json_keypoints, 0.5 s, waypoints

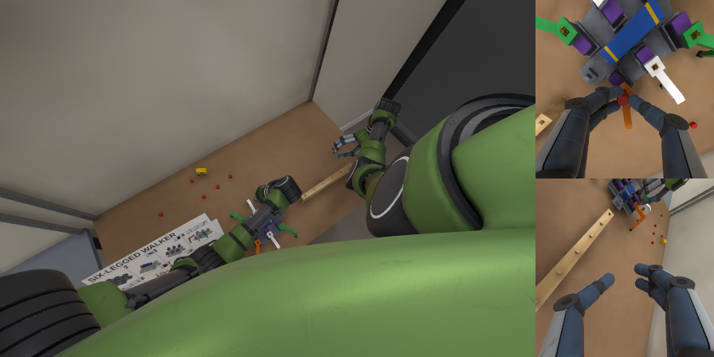R 426 -457 184, 1 81 -59, 44 53 73, 27, tips 0 -22 146, 12 21 147, -12 22 147. L 328 -97 105, 0 0 -100, 52 85 0, 8, tips 0 13 145, 12 -11 146, -12 -13 146. Base. Camera 88 -21 1006, 36 -12 -93, -32 -95 0
{"right": {"points": [424.4, -554.1, 254.7, 415.7, -469.8, 166.5, 436.4, -445.1, 200.7], "thumb": [0.0, -22.5, 145.6], "index": [11.5, 21.5, 147.2], "middle": [-11.5, 21.6, 147.1]}, "left": {"points": [327.5, -97.2, 225.3, 335.0, -84.8, 105.4, 320.5, -108.6, 105.2], "thumb": [0.0, 13.2, 144.7], "index": [11.5, -10.7, 146.5], "middle": [-11.5, -12.7, 146.3]}, "base": [0.0, 0.0, 0.000]}

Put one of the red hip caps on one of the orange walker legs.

{"right": {"points": [424.3, -554.1, 254.8, 415.6, -469.9, 166.6, 436.3, -445.1, 200.8], "thumb": [0.0, -22.0, 145.1], "index": [11.5, 21.6, 147.1], "middle": [-11.5, 21.7, 147.0]}, "left": {"points": [327.1, -95.9, 222.7, 332.5, -86.8, 102.8, 322.1, -103.9, 102.7], "thumb": [0.0, 6.8, 142.4], "index": [11.5, -5.5, 144.0], "middle": [-11.5, -7.0, 144.1]}, "base": [0.1, 0.1, 0.000]}
